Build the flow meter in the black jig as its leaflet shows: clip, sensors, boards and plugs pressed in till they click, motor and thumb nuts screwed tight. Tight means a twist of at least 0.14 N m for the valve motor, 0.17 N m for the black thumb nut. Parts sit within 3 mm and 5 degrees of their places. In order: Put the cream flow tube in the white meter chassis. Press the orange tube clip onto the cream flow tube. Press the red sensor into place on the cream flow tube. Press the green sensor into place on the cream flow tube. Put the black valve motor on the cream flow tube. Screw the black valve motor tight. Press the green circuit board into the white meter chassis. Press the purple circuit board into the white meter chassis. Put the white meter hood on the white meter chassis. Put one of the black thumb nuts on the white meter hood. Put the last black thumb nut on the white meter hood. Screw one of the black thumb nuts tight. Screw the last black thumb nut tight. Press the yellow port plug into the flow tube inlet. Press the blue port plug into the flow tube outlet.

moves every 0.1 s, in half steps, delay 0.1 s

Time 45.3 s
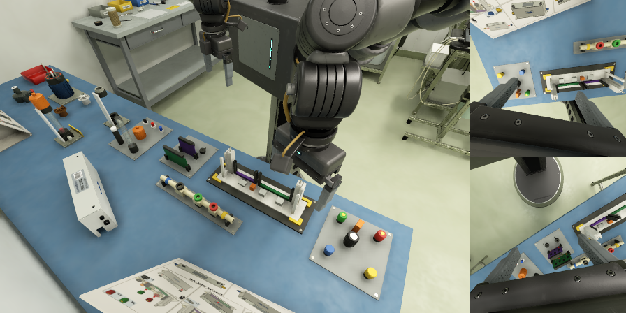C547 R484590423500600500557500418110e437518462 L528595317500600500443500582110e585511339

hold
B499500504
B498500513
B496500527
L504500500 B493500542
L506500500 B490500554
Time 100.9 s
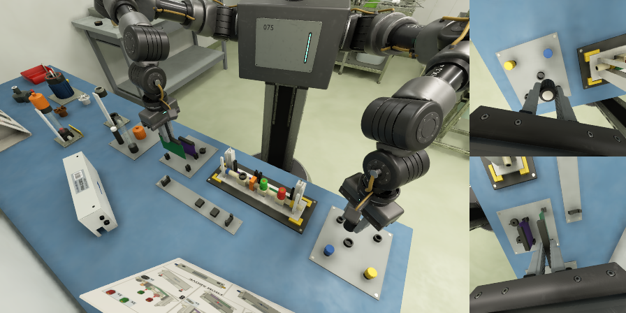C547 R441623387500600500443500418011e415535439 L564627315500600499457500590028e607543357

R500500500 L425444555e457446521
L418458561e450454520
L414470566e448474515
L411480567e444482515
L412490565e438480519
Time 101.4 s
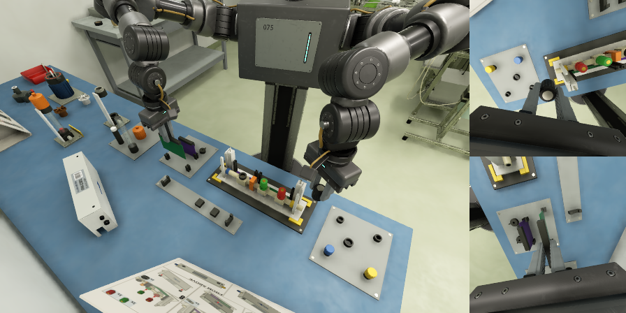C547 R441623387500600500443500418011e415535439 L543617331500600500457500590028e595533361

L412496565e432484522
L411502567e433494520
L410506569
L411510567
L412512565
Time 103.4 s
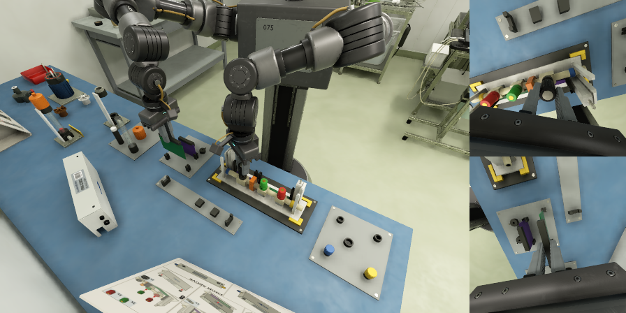C547 R441623387500600500443500418011e415535439 L501635361500600500457500590028e559545371

L500512500
hold
hold
hold
L502504501500546500500
L502504501500594500500e493478512
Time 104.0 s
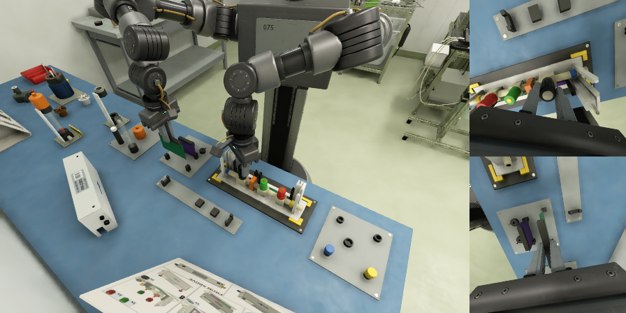C547 R441623387500600500443500418011e415535439 L501636361500600500459500591028e559545371

L502504501500616500500
L502504501500618500500
L502504501500618500500
L502504501500620500500e494488508
L500504500500618500500e497498503
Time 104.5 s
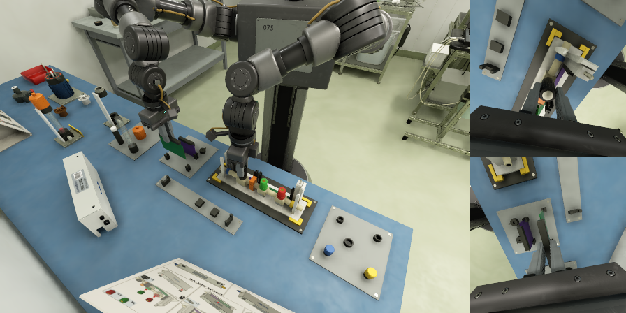C547 R441623387500600500443500418011e415535439 L501636361500600500555500583028e557539374

L500504500500618500500e499504497
L500504500500620500500e499504497
L502504501500618500500
L502504501500618500500e499498502
L502502501500618500500e502506496
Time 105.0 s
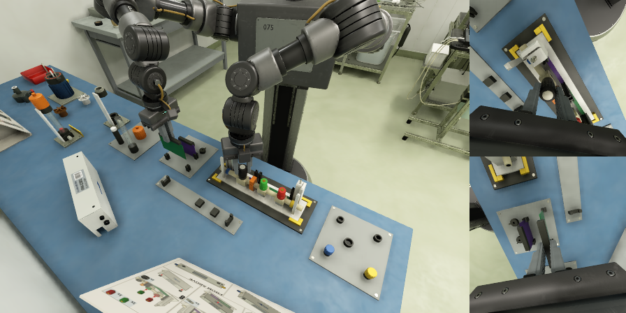C547 R441623387500600500443500418011e415535439 L501636361500600500600500495028e557538375

L500502500501620498500e501506498
L500502500501620498500e497502501
L502502501500620500500e500500500
L502502501500618500500e501502498
L502502501500618500500e500500500
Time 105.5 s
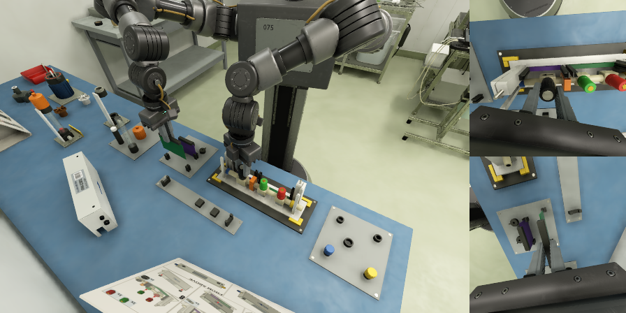C547 R441623387500600500443500418011e415535439 L501636361500600500545500411028e557539374

L502502501501616498500e497502501
L502502501501618498500e498506499
L502502501500618500500e501502498
L502502501500620500500e497496503
L500502500501618498500e497500503
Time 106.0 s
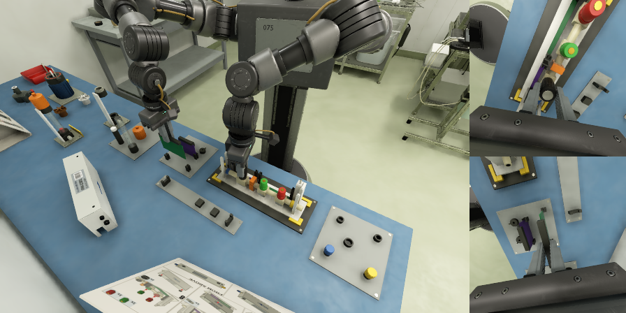C547 R441623387500600500443500418011e415535439 L501636361500600500446499416028e557539374

L500502500501618498500
L502502501500610500500
L502500501500572500500
hold
hold
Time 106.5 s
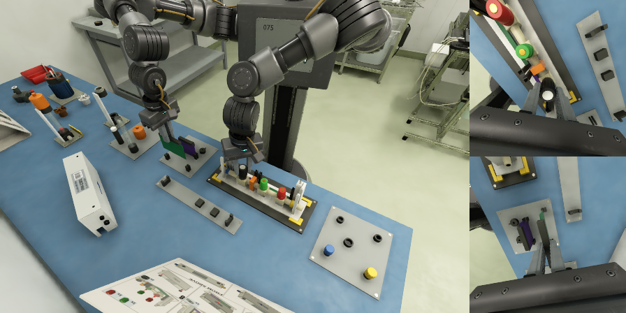C547 R441623387500600500443500418011e415535439 L501636361500600500401500483028e556536376

hold
hold
L500502500500500500515
L500502500500500500509
hold
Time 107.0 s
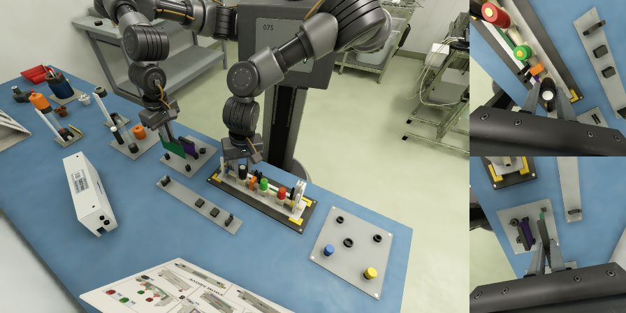C547 R441623387500600500443500418011e415535439 L501636361500600500401500484043e556536376

hold
hold
hold
L502498501500478500500
L502498501500436500500
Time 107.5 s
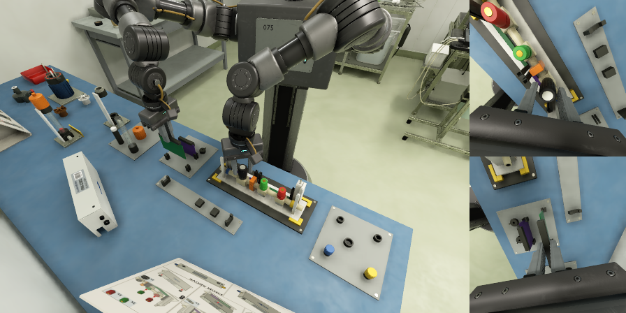C547 R441623387500600500443500418011e415535439 L501636361500600500402500479037e556537376

L500500500500404500500
L500502500500394500500
L500500500500392500500
L500500500500392500500
L500500500500392500500
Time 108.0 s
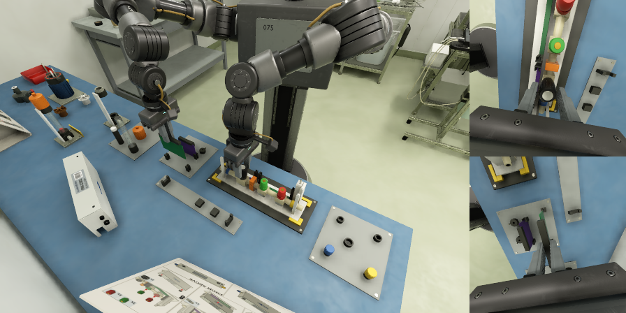C547 R441623387500600500443500418011e415535439 L501636361500600500456500410037e558543372

L499500502500390500500
L500500500500392500500
L502500501500392500500e500512496
L502500501500392500500
L499498502500392500500e497502501
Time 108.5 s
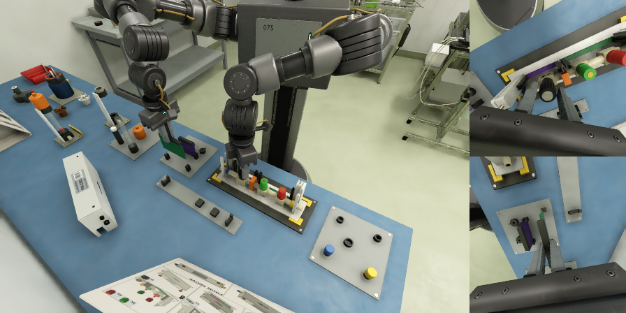C547 R441623387500600500443500418011e415535439 L501636361500600500549500413037e559548370

L500500500500392500500e497502501
L501500498500392500500e497494503
L500500500500392500500
L500500500500392500500e497500501
L502500501500392500500e499496502
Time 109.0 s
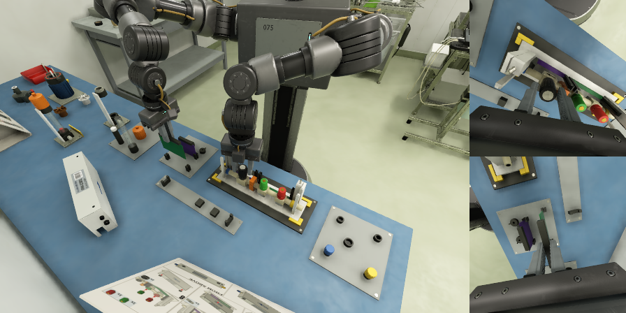C547 R441623387500600500443500418011e415535439 L501636361500600500599500490037e559548369

L502498501500392500500e499494502
L499498502500390500500e500500500
L500500500500392500500e497500501
L500500500500392500500e500502500
L500500500500392500500e499498502
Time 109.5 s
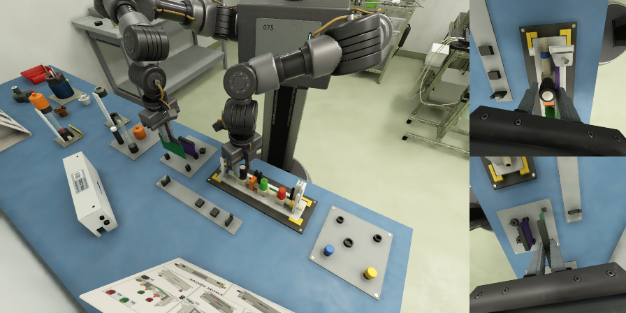C547 R441623387500600500443500418011e415535439 L501636361500600500565500576037e559548370

L500500500500392500500e500500500
L502500501500392500500e500498500
L502500501500414500500
L500500500500454500500
hold
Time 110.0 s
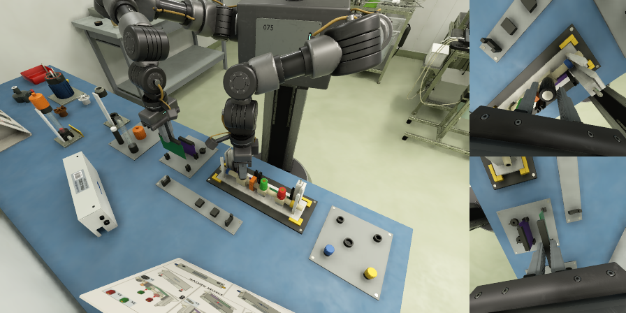C547 R441623387500600500443500418011e415535439 L501636361500600500494500600037e559548370

hold
L502500501500502500486
hold
hold
hold
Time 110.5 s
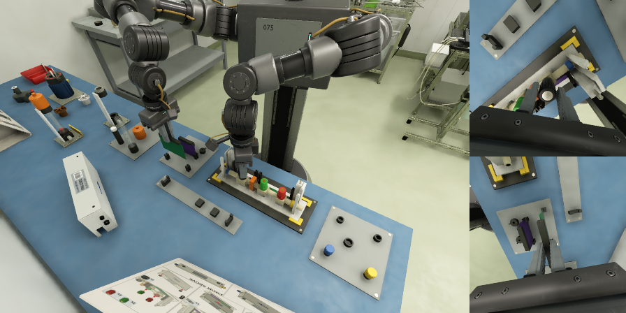C547 R441623387500600500443500418011e415535439 L501636361500600500494500600028e559548369

hold
hold
L500500500500524500493
L500500500500568500504
L500500500500604500500e495470513
L500500500500616500500
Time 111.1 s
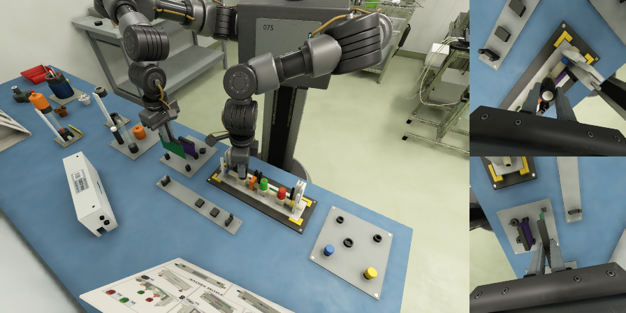C547 R441623387500600500443500418011e415535439 L501636361500600500534500594028e558545371

L500500500500616500500
L500500500500616500500
L500500500500618500500
L502500501500618500500
L502500501500618500500e500490504
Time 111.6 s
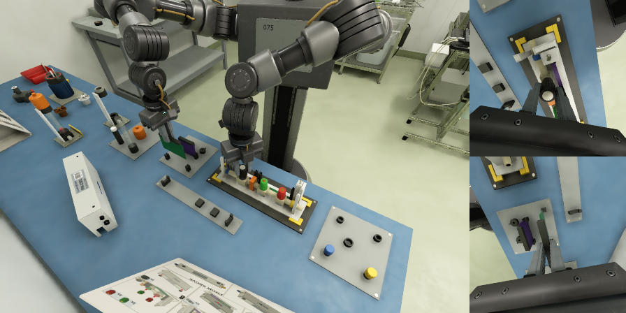C547 R441623387500600500443500418011e415535439 L501637361500600500598500518028e557539374

L502500501500616500500e501502498
L500500500500616500500e501504498
L500500500500616500500e500502500
L500500500500616500500e500500500
L500500500500618500500e501502498
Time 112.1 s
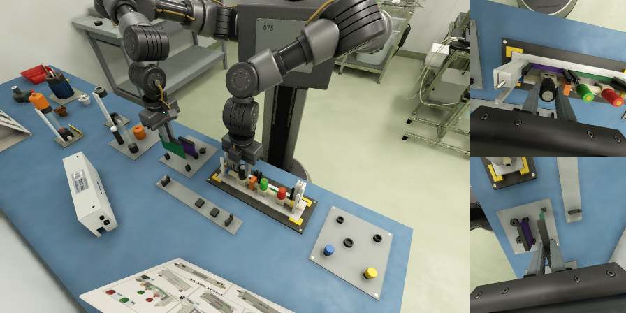C547 R441623387500600500443500418011e415535439 L501637361500600500566500425028e557539374

L500500500500618500500e500500500
L500500500500618500500e500500500
L500500500500618500500e500500500
L500500500500616500500e499498502
L500500500500618500500e499498502
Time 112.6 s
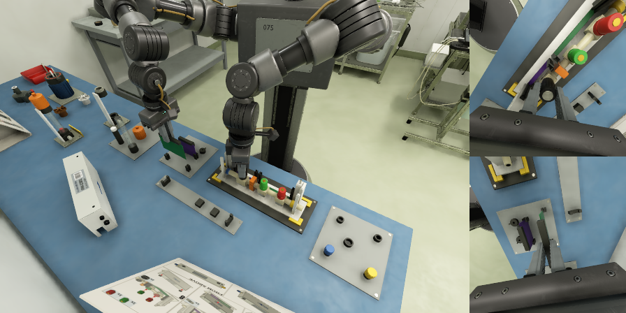C547 R441623387500600500443500418011e415535439 L501637361500600500469500405028e557539374

L502500501500618500500e500500500
L500500500500616500500e498502499
L500500500500618500500e497498503
L500500500500618500500
L500500500500618500500
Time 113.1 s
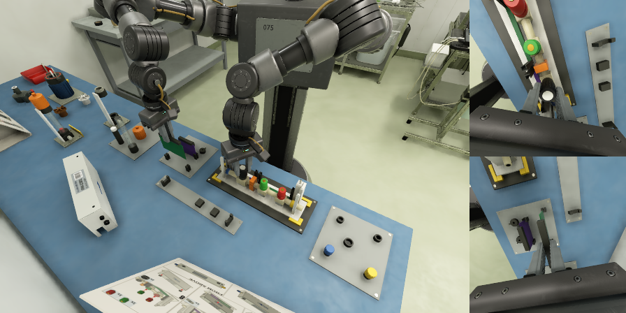C547 R441623387500600500443500418011e415535439 L501637361500600500402500479028e557538375

L500500500500594500500
L502500501498548499500
hold
hold
hold
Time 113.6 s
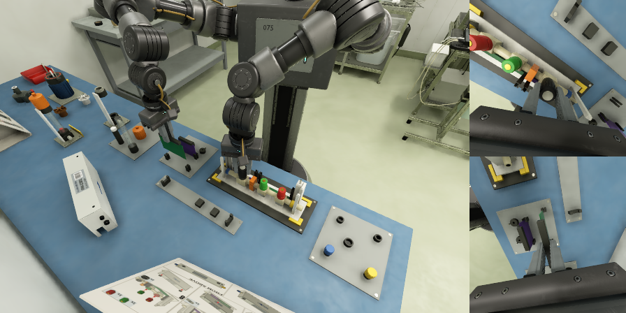C547 R441623387500600500443500418011e415535439 L501637361500600500402500521028e555535377

L500500500500500500515
L500500500500500500509
hold
hold
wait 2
L502498501500476500500
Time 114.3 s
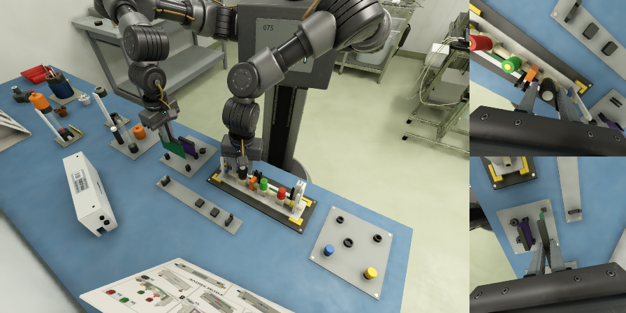C547 R441623387500600500443500418011e415535439 L501637361500600500402500521037e555535377

L502498501500432500500
L500500500500398500500
L500500500500386500500
L500500500500382500500
L500500500500384500500
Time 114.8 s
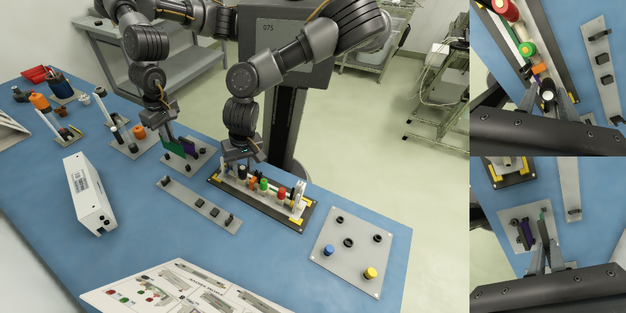C547 R441623387500600500443500418011e415535439 L501637361500600500412500452037e557540373

L500500500500384500500
L500500500500384500500
L500500500500384500500
L500500500500384500500
L502500501500384500500e502512494
